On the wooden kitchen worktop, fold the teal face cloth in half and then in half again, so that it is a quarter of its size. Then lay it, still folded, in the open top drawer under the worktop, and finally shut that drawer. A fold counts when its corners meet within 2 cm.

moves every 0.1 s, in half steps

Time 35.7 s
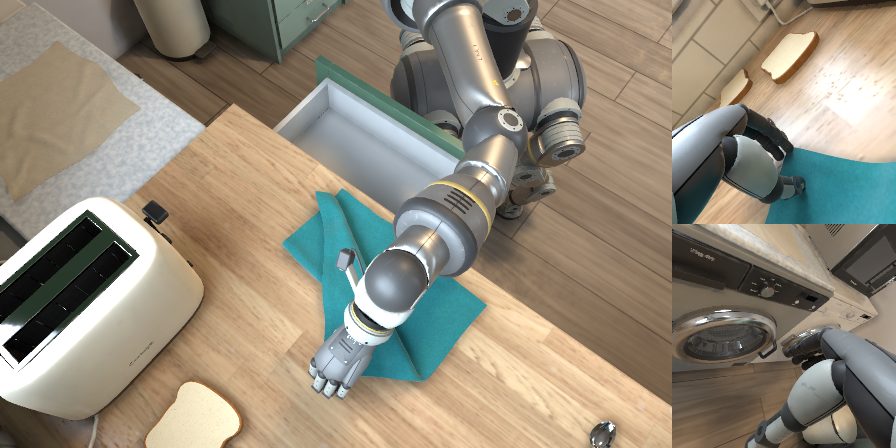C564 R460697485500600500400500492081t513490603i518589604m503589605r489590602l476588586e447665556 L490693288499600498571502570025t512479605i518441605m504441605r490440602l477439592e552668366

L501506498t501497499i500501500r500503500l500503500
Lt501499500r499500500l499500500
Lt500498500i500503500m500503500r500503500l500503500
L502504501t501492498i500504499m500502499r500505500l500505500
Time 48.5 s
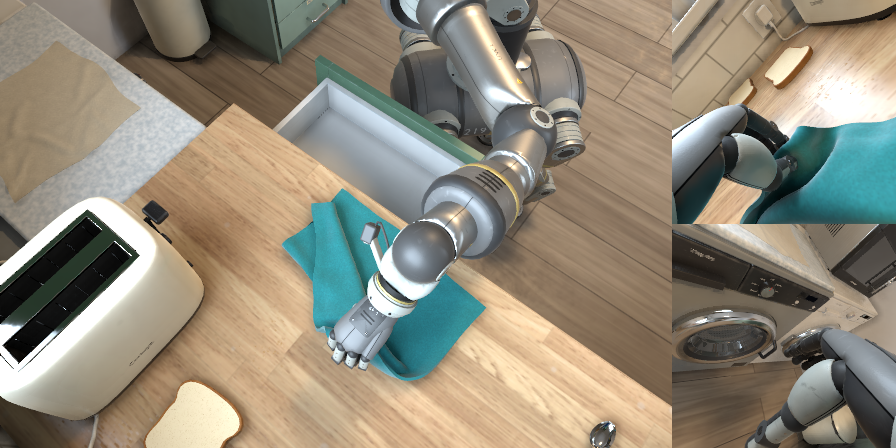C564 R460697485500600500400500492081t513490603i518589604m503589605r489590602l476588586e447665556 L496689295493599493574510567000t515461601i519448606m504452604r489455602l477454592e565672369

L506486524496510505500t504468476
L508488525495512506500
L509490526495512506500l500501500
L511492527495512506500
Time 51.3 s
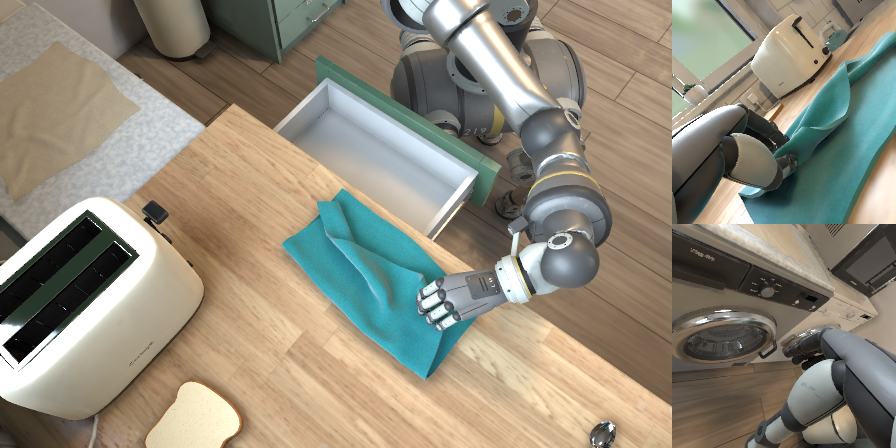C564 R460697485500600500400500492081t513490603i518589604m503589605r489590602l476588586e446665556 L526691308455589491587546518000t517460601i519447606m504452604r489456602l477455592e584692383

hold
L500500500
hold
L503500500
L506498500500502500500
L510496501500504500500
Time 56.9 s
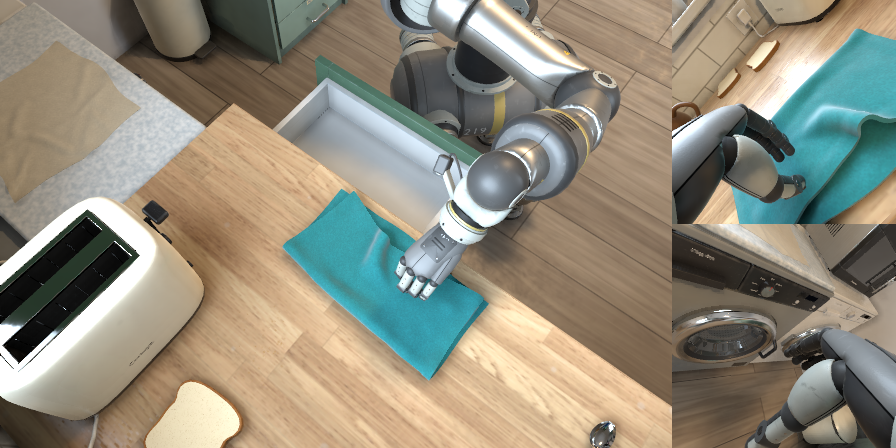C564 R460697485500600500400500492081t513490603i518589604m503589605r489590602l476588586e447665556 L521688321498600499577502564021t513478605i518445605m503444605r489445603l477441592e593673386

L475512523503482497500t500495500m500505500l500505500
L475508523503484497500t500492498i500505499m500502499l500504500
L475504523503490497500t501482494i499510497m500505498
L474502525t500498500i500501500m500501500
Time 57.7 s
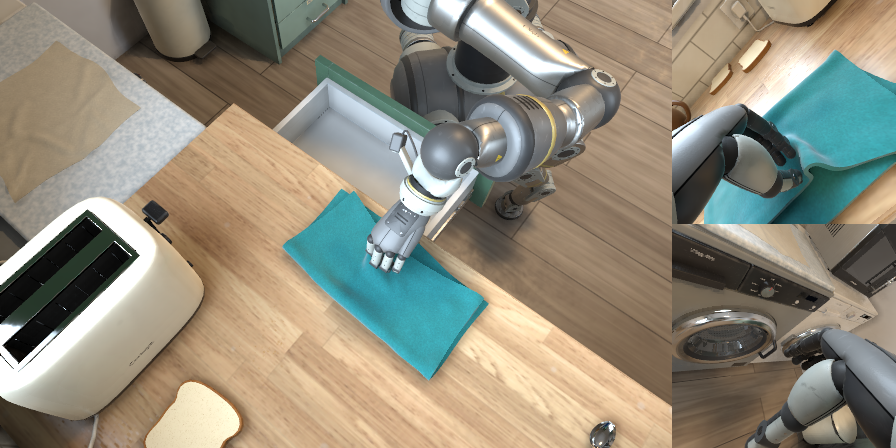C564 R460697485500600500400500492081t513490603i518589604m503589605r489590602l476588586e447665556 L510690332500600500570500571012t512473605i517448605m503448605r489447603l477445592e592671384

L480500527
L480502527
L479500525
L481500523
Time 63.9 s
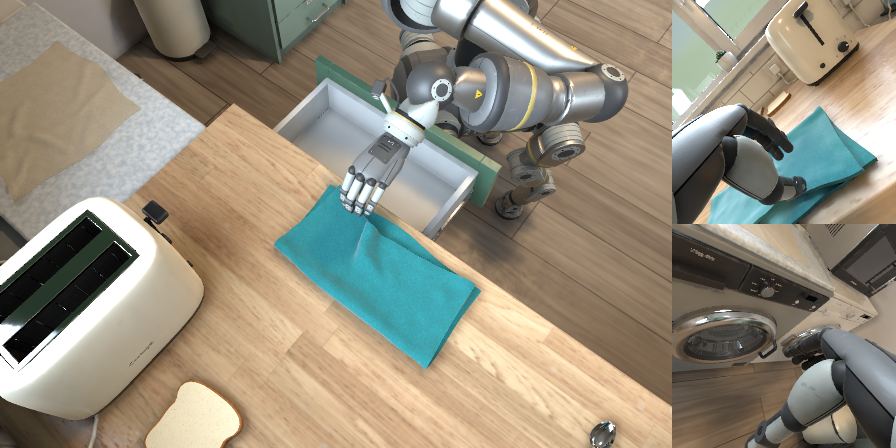C564 R460697485500600500400500492081t513490603i518589604m503589605r489590602l476588586e447665556 L500684351474592470560539570028t513481605i518440605m503440605r489440603l477438592e600677393

L513500497
hold
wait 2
R500498500
R500494500
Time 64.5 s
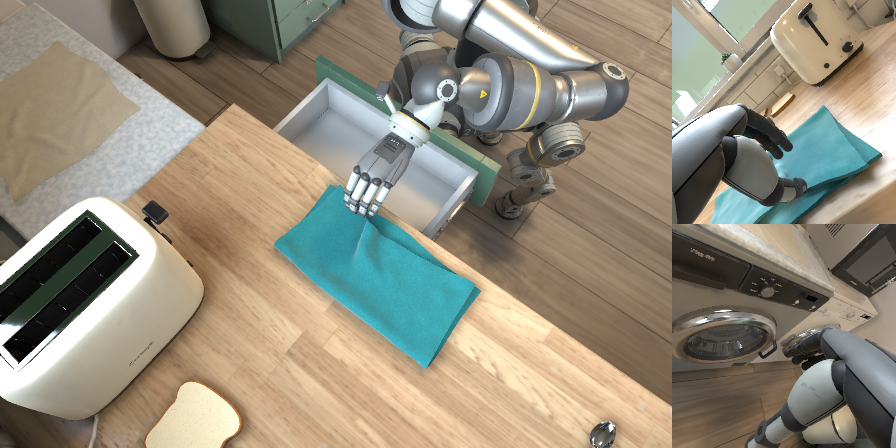C564 R460697485500600500400500492081t513490603i518589604m503589605r489590602l476588586e447665556 L501684351473591469559541569030t512482605i518439605m503439605r489439603l477437592e601679395

R500490500e506486502 Le503494497
R500486500e510478506 L498502499e504490495
R503480500499500502500e514472509 L500502500e504490493
R503478500e516470509 Le504492493
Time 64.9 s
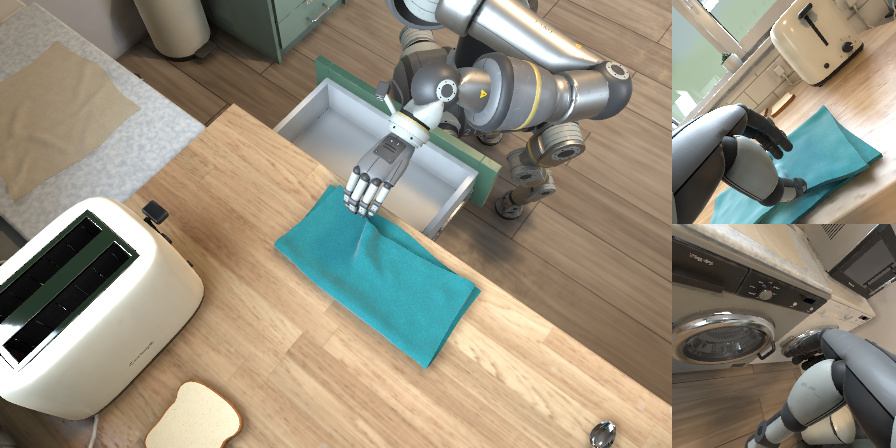C564 R461693485499600499400499492081t513490603i518589604m503589605r489590602l476588586e448661557 L501684350473591469559541569030t512482605i518439605m503439605r489439603l477437592e602677394

R500474500e518464510 Le505492491
R500470500502500501500e522460511 Le503488490
R500466500e525456513 L500502500e505486488
R502464501e530452514 Le506486487
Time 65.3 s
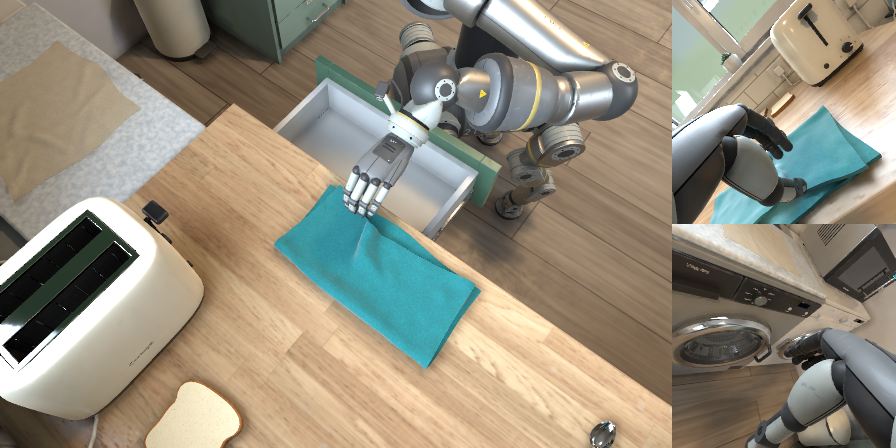C564 R461687485498600500400498492081t513490603i518589604m503589605r489590602l476588586e453652559 L501684351473591469559541570030t513482605i518439605m503439605r489439603l477437592e603675392

R502462501e533450517 Le506484487
R500460500e536448517 Le504482485
R500458500499500502500e538446517 Le506480484
R503456500e540444515 L500502500e504480485
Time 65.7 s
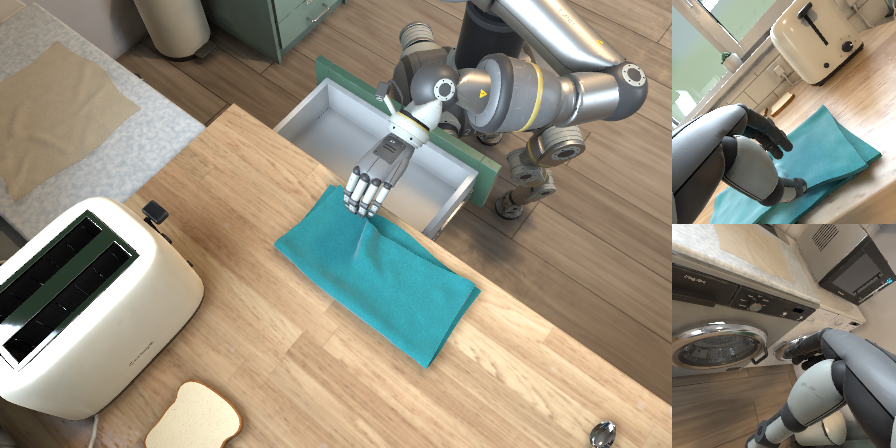C564 R461678485498600500400498492081t513490603i518589604m503589605r489590602l476588586e461641563 L501684350473591469559541570030t512482605i518439605m503439605r489439603l477437592e604671389

R500454500e541444513 Le504480485
R500456500e541444513 Le506478487
R500456500e541444511 Le505478488
R500456500e539446509 Le505478488
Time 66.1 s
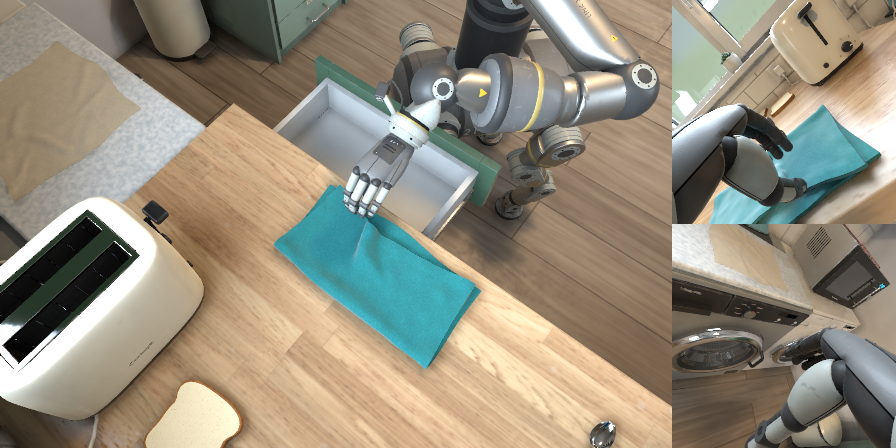C564 R461669485498600500400498492081t513490603i518589604m503589605r489590602l476588586e469628565 L501684351473591469559541569030t513482605i518439605m503439605r489439603l477437592e605667386

R500456500e538450508 Le503478490
R500456500e538452508 Le505478491
R500458500e539450507 Le504476493
R500460500e537450505 Le504474493
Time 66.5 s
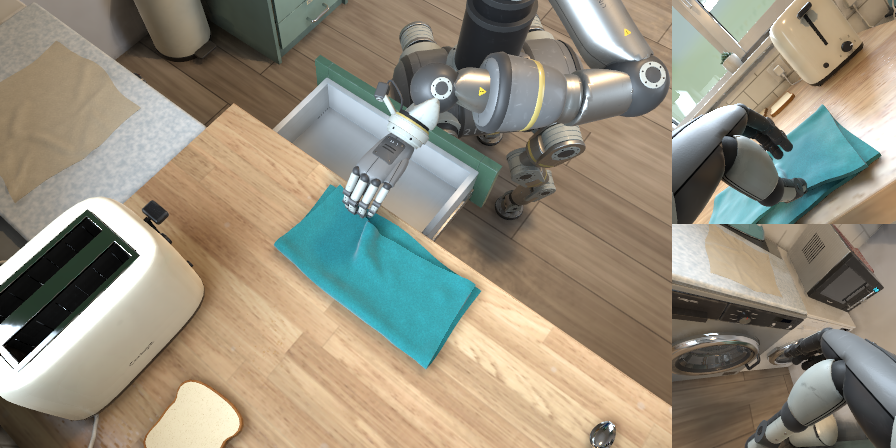C564 R461659485498600500400498492081t513490603i518589604m503589605r489590602l476588586e477617567 L501684351473591469559541570030t513482605i518439605m503439605r489439603l477437592e606662384

R499462502e536454504 Le504474493
R497468500500500497500e534458503 L500500500e502474494
R497470500e531460500 L500498500e501476496
R500472500e526464501 Le501480498
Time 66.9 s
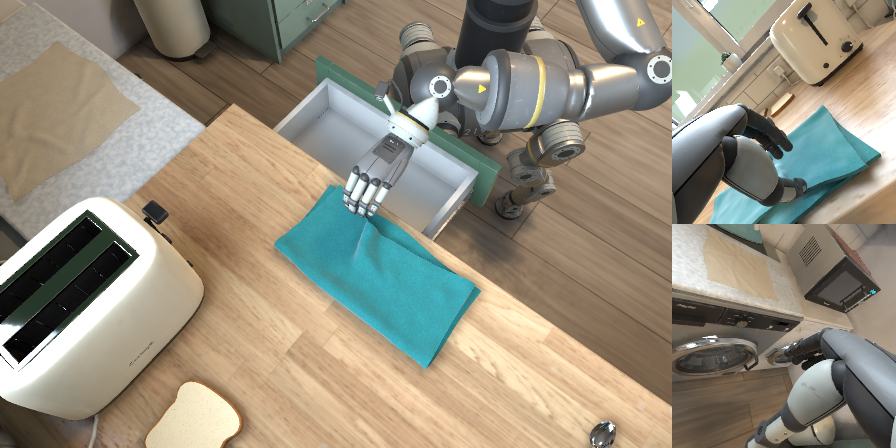C564 R461651485499600500400499492081t513490603i518589604m503589605r489590602l476588586e485608567 L501684350473591469559541569030t513482605i518439605m503439605r489439603l477437592e607656383

R500476500e520472498 Le501484498
R498478499e517476499 L500498500e501486498
R498482499e513480497 L500496500e500488500
R500484500500500500500e510484501 Le500492500
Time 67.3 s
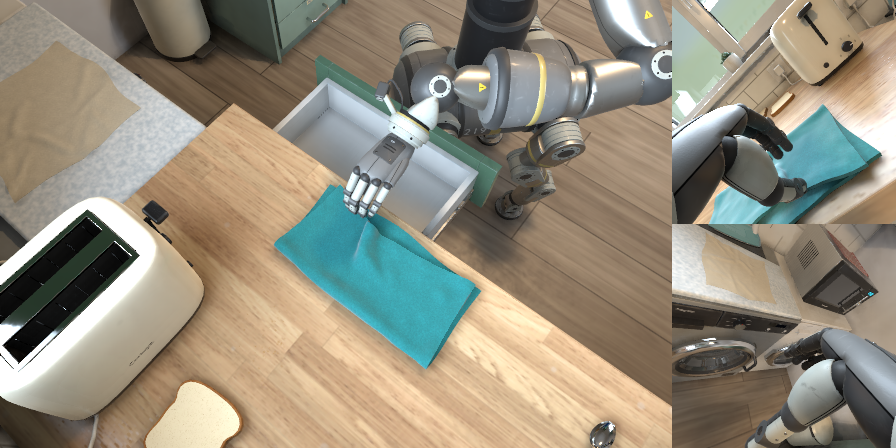C564 R461646485499600500400499492081t513490603i518589604m503589605r489590602l476588586e488603567 L501684350473591469559541570030t513482605i518439605m503439605r489439603l477437592e607653383

R499492502e507490501
R497496500
hold
hold
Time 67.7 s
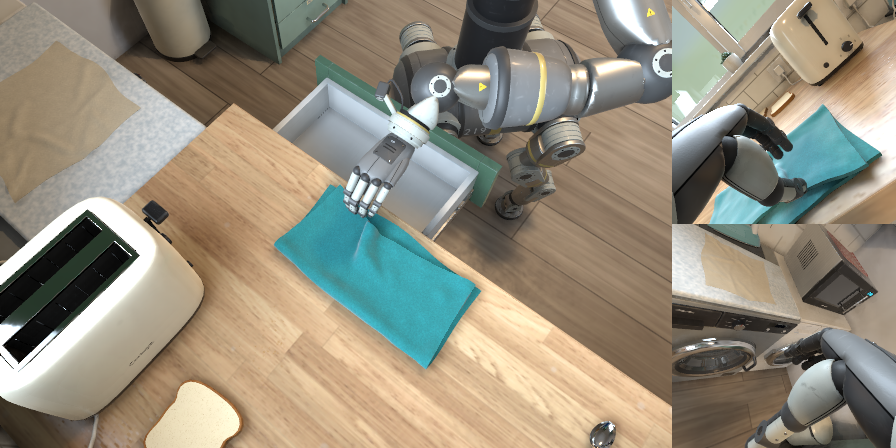C564 R460646485499600500400499492081t513490603i518589604m503589605r489590602l476588586e489602567 L501684350473591469559541570030t512482605i518439605m503439605r489439603l477437592e607653383

R500498500500500500500
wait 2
L504500498495500503500
L508500496492500506500
L512502495491498508500
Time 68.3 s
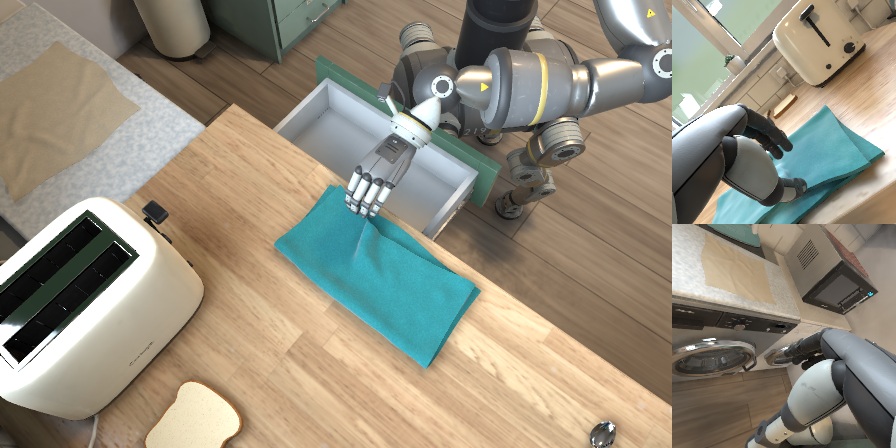C564 R460646485500600500400500492081t513490603i518589604m503589605r489590602l476588586e489602567 L502684350471590466558544568030t512482605i518439605m503439605r489439603l477437592e608654385

L514504493488498511500
L515508494487498513500
L515508494484498513500
L514506493484498513500
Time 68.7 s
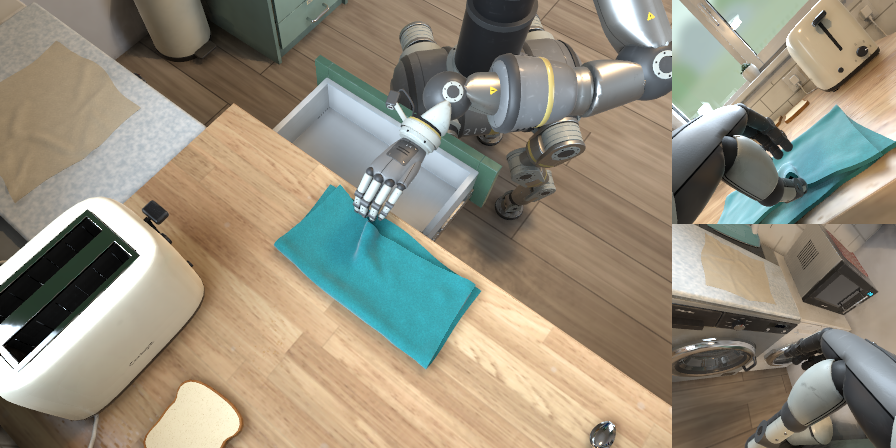C564 R460645485500600500400500492081t513490603i518589604m503589605r489590602l476588586e489602567 L505685348465583457553555564030t512482605i518439605m503439605r489439603l477437592e612661391

L512508492483498514500
L511508491483498514500e509538542
L508508491483498514500e504540542
L506508492483498514500e498542546
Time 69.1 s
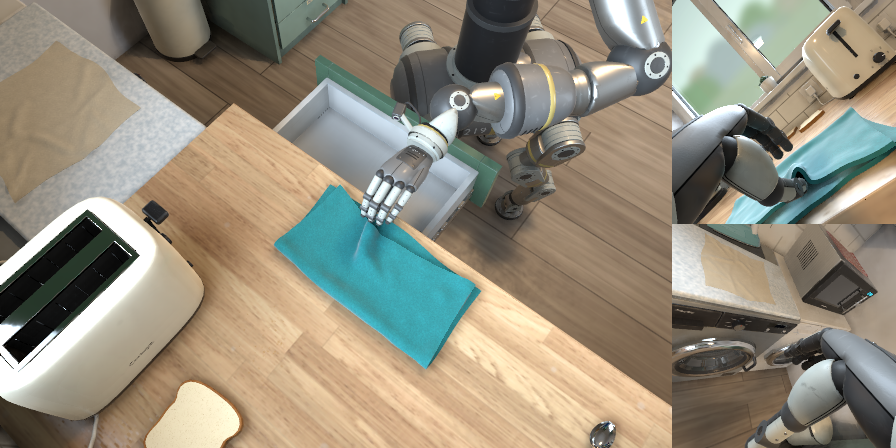C564 R460645485499600500400499492081t513490603i518589604m503589605r489590602l476588586e489601567 L507686346457573447546568557030t512482605i518439605m503439605r489438603l477437592e614669400

L505510494484498513500
L504506493485498511500
L502506494487498510500
L502506494488498508500
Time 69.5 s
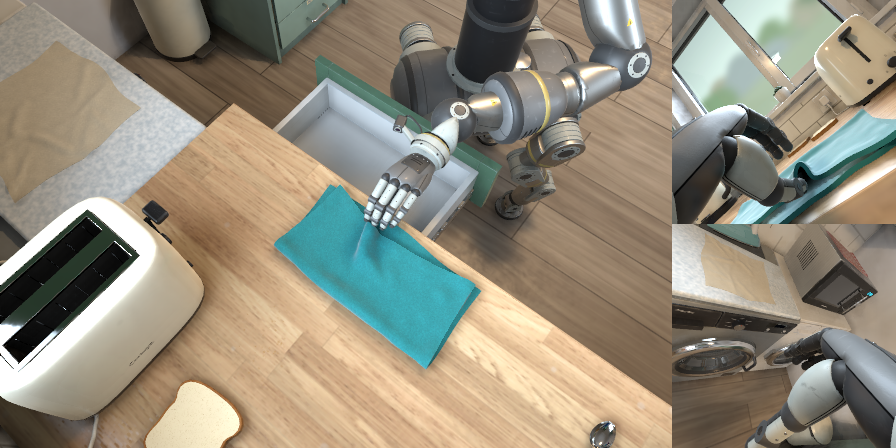C564 R460645485500600500400499492081t513490603i518589604m503589605r489590602l476588586e489601567 L508688344453563439539578550030t512482605i518439605m503439605r489439603l477437592e612677409

L501506496491498508500
hold
L500502500
hold
hold
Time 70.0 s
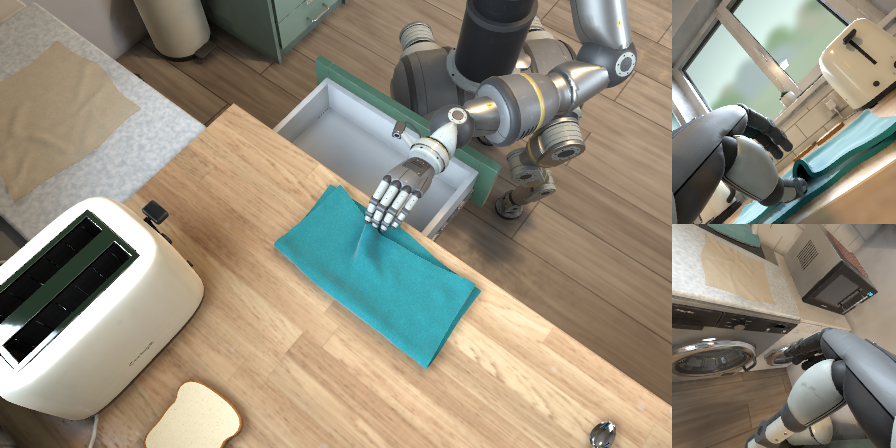C564 R460645485500600500400500492081t513490603i518589604m503589605r489590602l476588586e489601567 L508688344451559436536581547030t512482605i518439605m503439605r489439603l477437592e610681414

L497500497
L495500493
L492498491
L491498489
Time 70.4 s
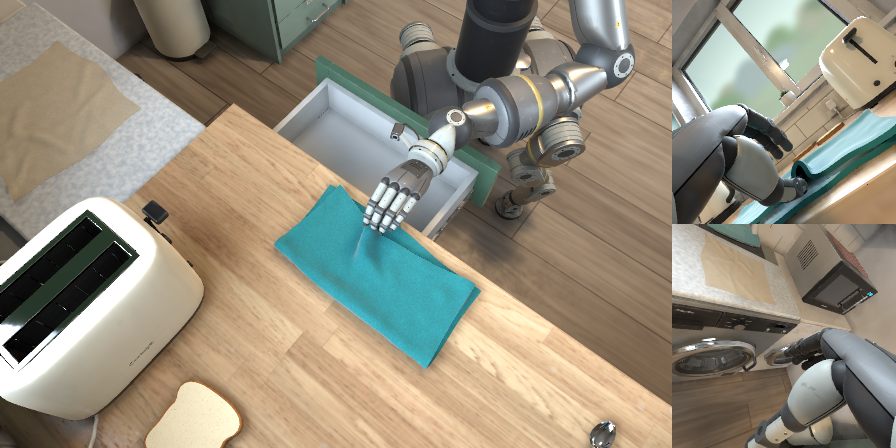C564 R460645485500600500400500492081t513490603i518589604m503589605r489590602l476588586e489601567 L507688343451559436536581547030t512482605i518439605m503439605r489439603l477437592e609681413

L491500489
L491502489
L489500485
L487498484499500502500
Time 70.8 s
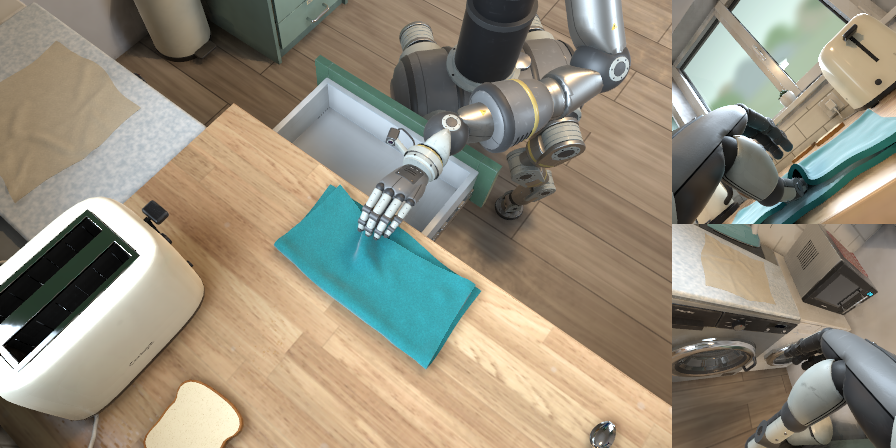C564 R460645485500600500400499492081t513490603i518589604m503589605r489590602l476588586e489601567 L505688340451559436536581547030t512482605i518439605m503439605r489439603l477437592e607681411

L487496487
L489496491
L488490498
L489486504
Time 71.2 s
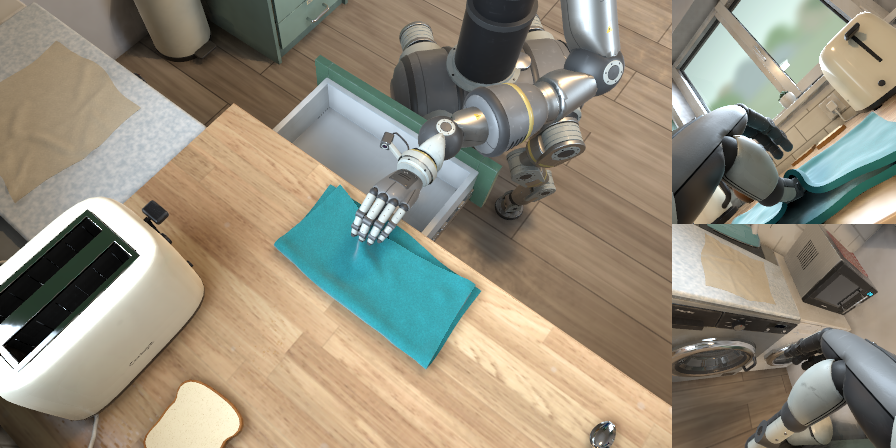C564 R460645485500600500400499492081t513490603i518589604m503589605r489590602l476588586e489601567 L502687338451558435535581546030t512482605i518439605m503439605r489439603l477437592e604682410

L488488508
L485492511
L484496516e492498494
L482498519
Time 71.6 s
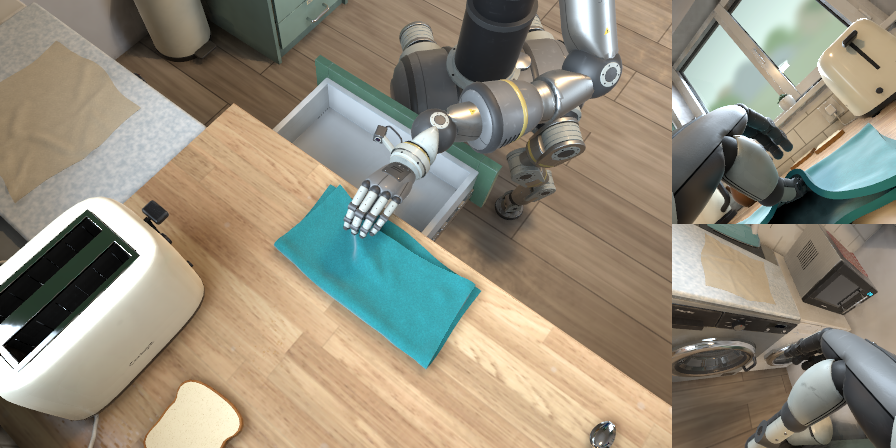C564 R460645485500600500400499492081t513490603i518589604m503589605r489590602l476588586e489601567 L499685341451558435535581547030t512482605i518439605m503439605r489439603l477437592e603681408

L483500520
L483500520
L485500518
L486498517
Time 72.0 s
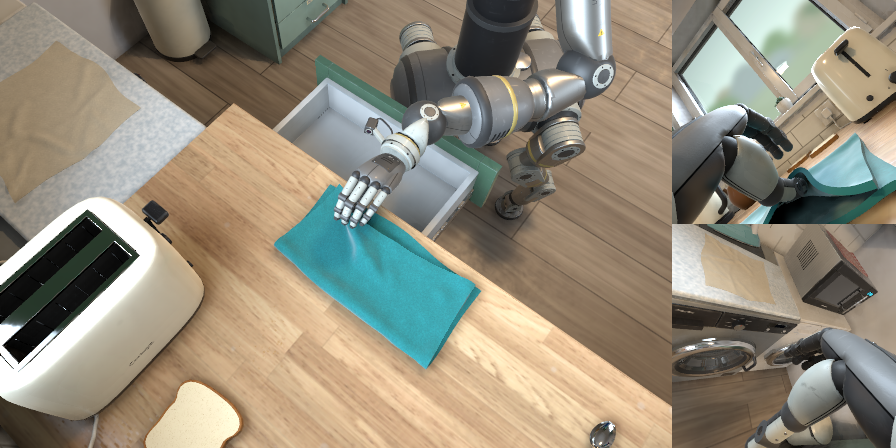C564 R460645485500600500400500492081t513490603i518589604m503589605r489590602l476588586e489601567 L495685345451558435535581546030t512482605i518439605m503439605r489439603l477437592e601682409

L486500517
L486502517
L487502515
L487500515
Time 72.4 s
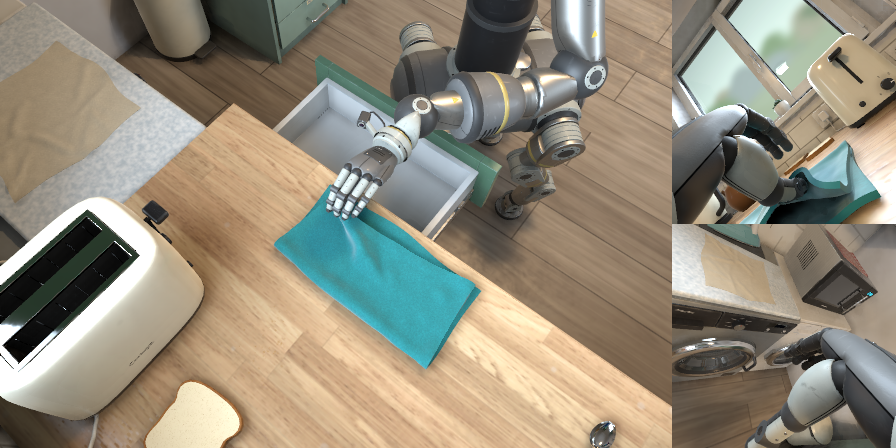C564 R460645485500600500400500492081t513490603i518589604m503589605r489590602l476588586e489601567 L493685348451558435535581546030t512482605i518439605m503439605r489439603l477437592e598684410

L487500515
L488502514
L490502512
L490500512
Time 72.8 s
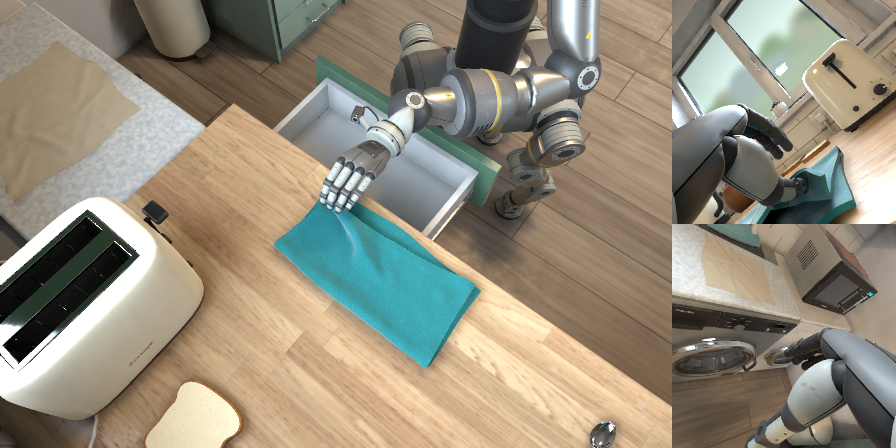C564 R460645485500600500400499492081t513490603i518589604m503589605r489590602l476588586e489601567 L490686351451558435535581547030t512482605i518439605m503439605r489439603l477437592e596685412

L490500512
L491502511
L492502509e495500496
L492500506e494500495
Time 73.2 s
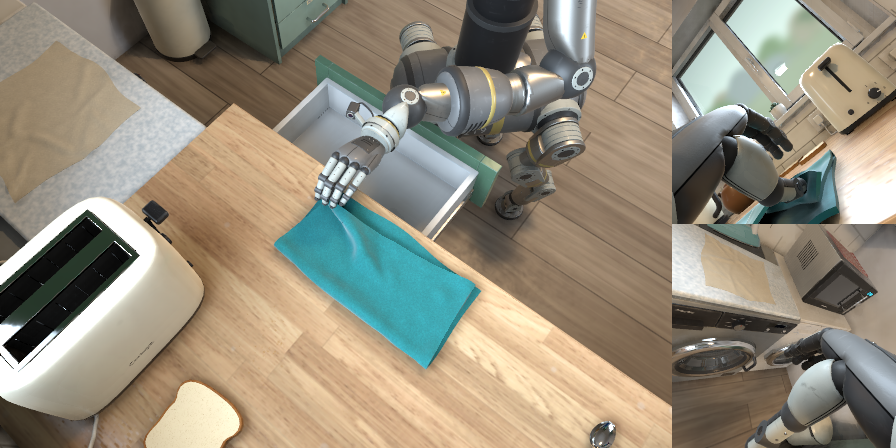C564 R460645485500600500400500492081t513490603i518589604m503589605r489590602l476588586e489601567 L488686353451558435535581546030t512482605i518439605m503439605r489439603l477437592e595686412

L495500503
L497500503
hold
hold
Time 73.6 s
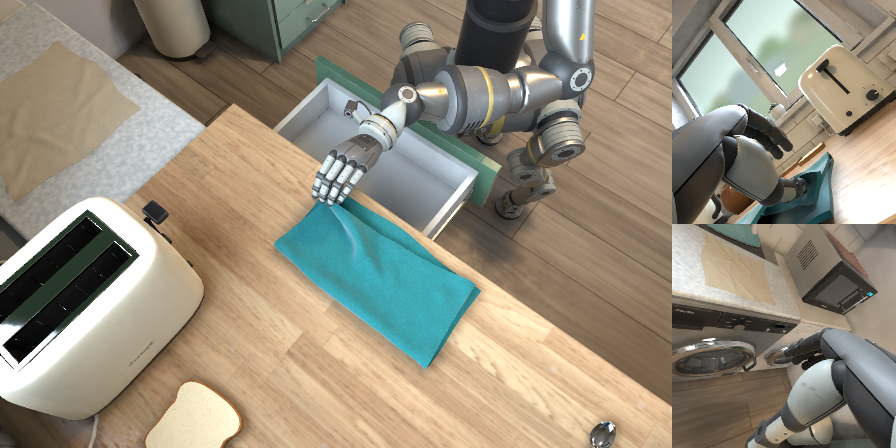C564 R460645485499600500400499492081t513490603i518589604m503589605r489590602l476588586e489601567 L487686354451558435535581546030t512482605i518439605m503439605r489439603l477437592e594686412

L499500504
L497502510
L496502515501500498500
L496502517
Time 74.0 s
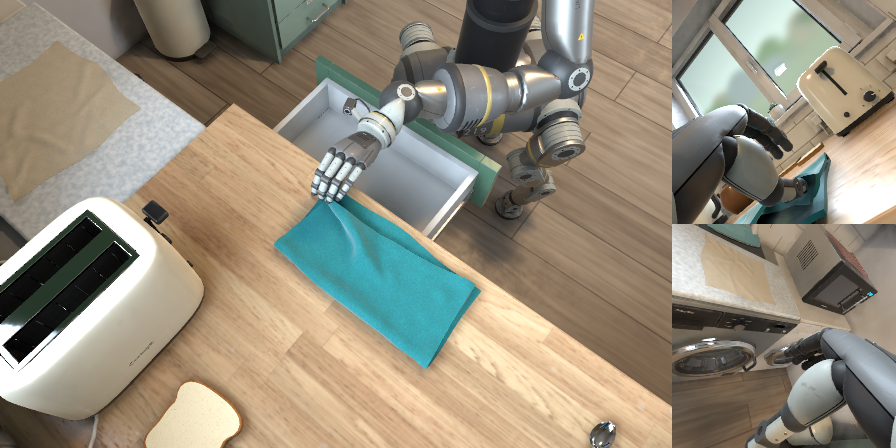C564 R460645485500600500400499492081t513490603i518589604m503589605r489590602l476588586e489601567 L487686356451559436535581547030t512482605i518439605m503439605r489439603l477437592e594687413

L499500520
L502500523
L505500525
L505502525
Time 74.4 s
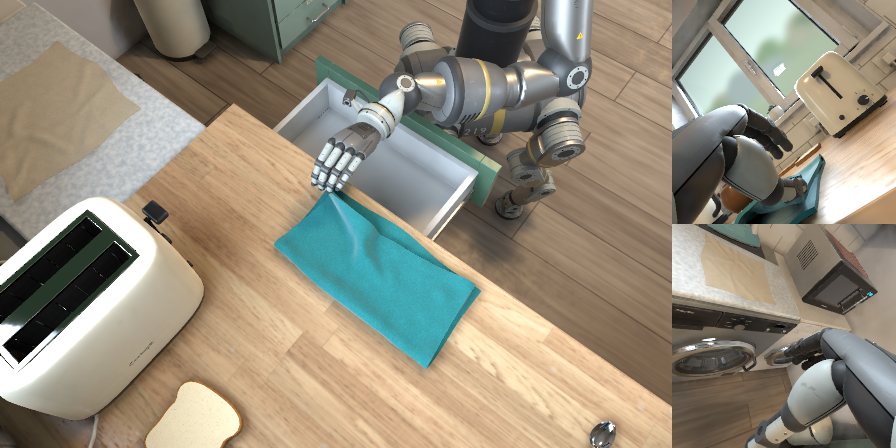C564 R460645485500600500400500492081t513490603i518589604m503589605r489590602l476588586e489601567 L487686361451559436536581547030t512482605i518439605m503439605r489439603l477437592e595688416

L508500522
L509500521
L510500519e510498506
L510496516
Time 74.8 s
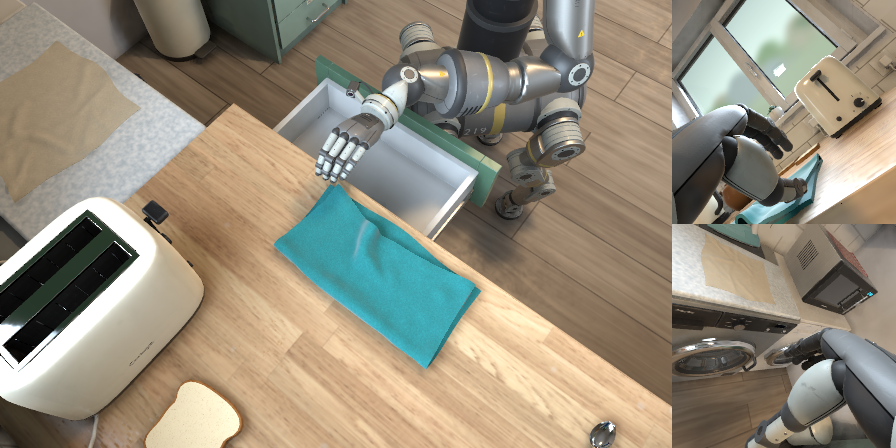C564 R460645485500600500400500492081t513490603i518589604m503589605r489590602l476588586e489601567 L489686365451559436536581547030t512482605i518439605m503439605r489439603l477437592e597688418

L508494512
L507496511
hold
hold
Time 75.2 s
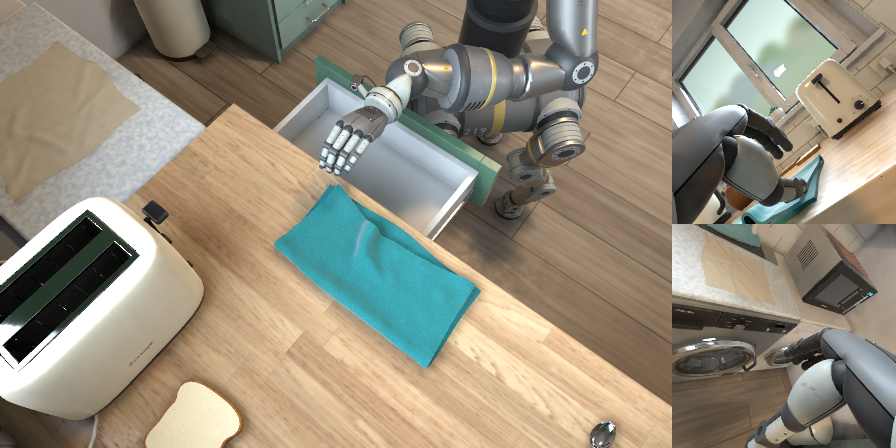C564 R460645485500600500400500492081t513490603i518589604m503589605r489590602l476588586e489601567 L490685368451559436536581547030t512482605i518439605m503439605r489439603l477437592e598688419

hold
L508500494
L516500487
L523500482
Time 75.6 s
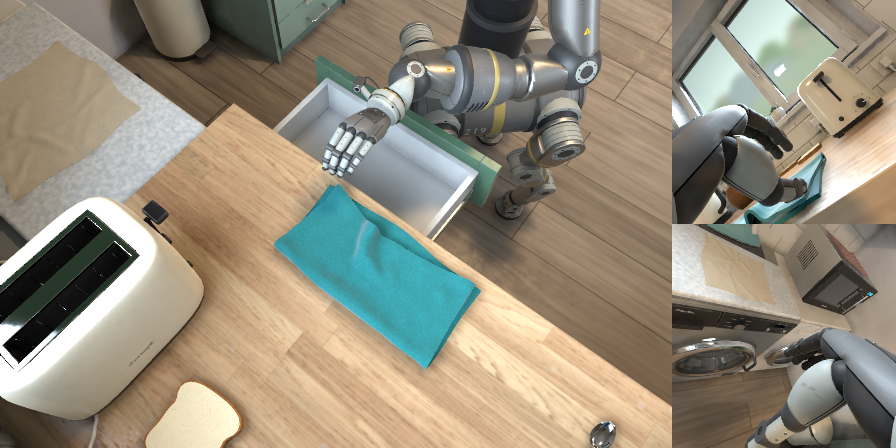C564 R460645485500600500400500492081t513490603i518589604m503589605r489590602l476588586e489601567 L492685366451559436536581547030t513482605i518439605m503439605r489439603l477437592e600688419

L525500479
L526502475
L527502473
L529504469e525486489
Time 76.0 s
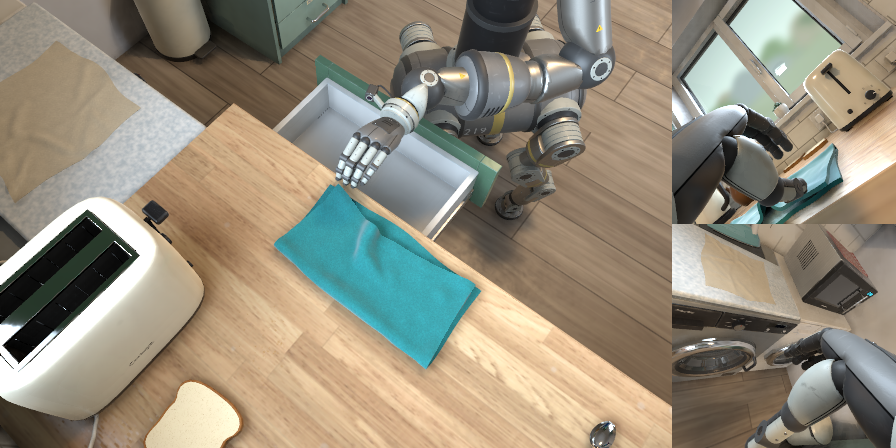C564 R460645485500600500400500492081t513490603i518589604m503589605r489590602l476588586e489601567 L497685361451559436536581547030t513482605i518439605m503439605r489439603l477437592e605685417

L530504468e525486489
L528504466e522486492
L528504466e521488494
L527504465e516488493
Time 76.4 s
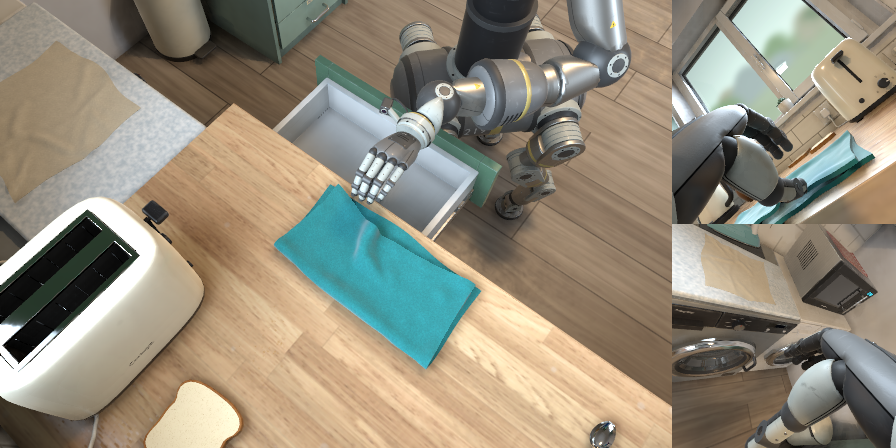C564 R460645485499600500400499492081t513490603i518589604m503589605r489590602l476588586e489601567 L504686354451559436536581547030t513482605i518439605m503439605r489439603l477437592e610682415

L524508465e514490493
L515506466e505494491
L509506468e498496490
L502506473e493496489
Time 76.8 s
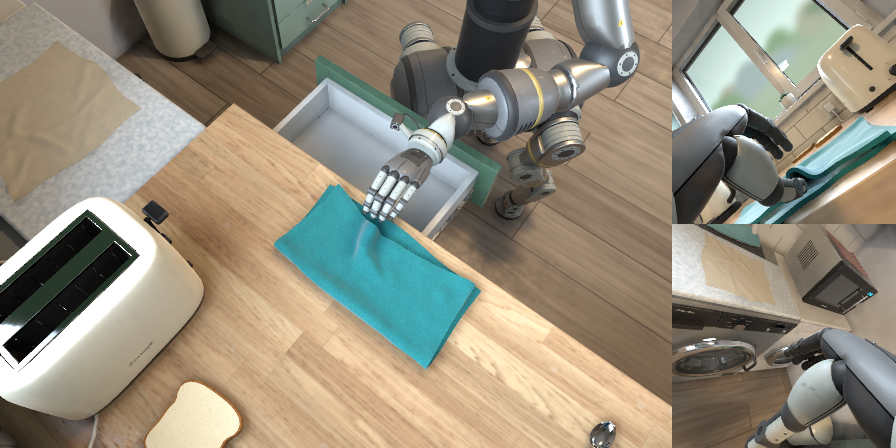C564 R460645485500600500400500492081t513490603i518589604m503589605r489590602l476588586e489602567 L507688347451559436536581547030t512482605i518439605m503439605r489439603l477437592e611681414

L499502476e492498491
Le494500495
L498500496
hold
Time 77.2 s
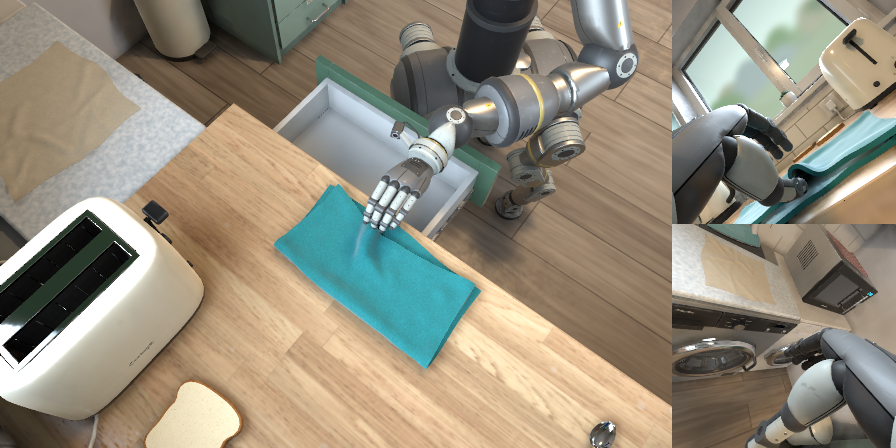C564 R460645485500600500400500492081t513490603i518589604m503589605r489590602l476588586e489601567 L507688344451559436536581547030t513482605i518439605m503439605r489439603l477437592e610681412

hold
L498502496
R500500500 L495502493
L495502491
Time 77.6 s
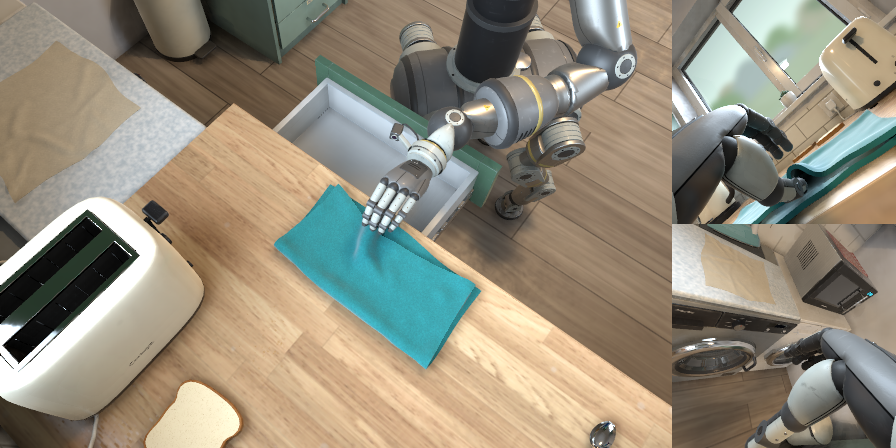C564 R460645485500600500400500492081t513490603i518589604m503589605r489590602l476588586e489601567 L506688343451559436536581547030t513482605i518439605m503439605r489439603l477437592e610681412

L493502489
L492500488
L489500488
L490500487
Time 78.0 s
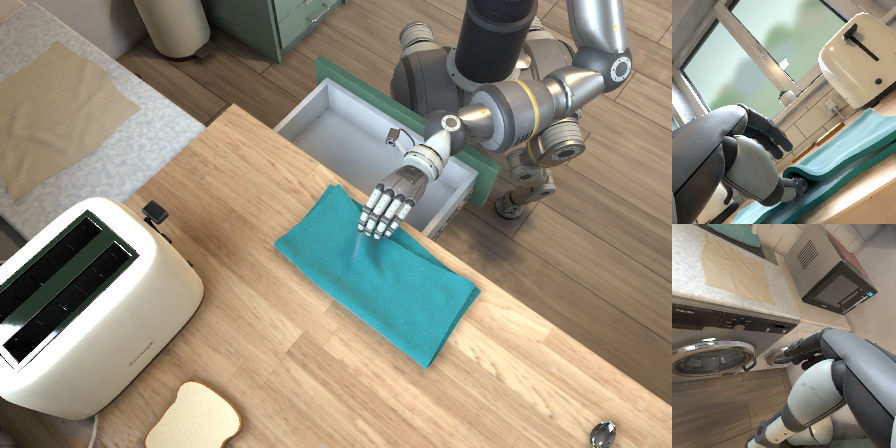C564 R460645485500600500400499492081t513490603i518589604m503589605r489590602l476588586e489601567 L505689340451559436536581547030t513482605i518439605m503439605r489439603l477437592e608681411

L490500484
L490500481e486496486
L489498483e487496484
L486496488e486498488
